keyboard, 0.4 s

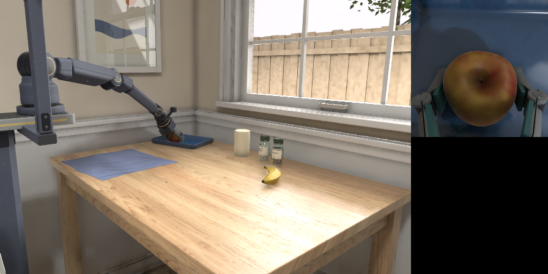R -150 354 1687, 34 71 62, 88 -1 -47, 67. Camera 381, 0 20 98, 100 0 0

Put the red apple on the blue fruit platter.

> f1 z20
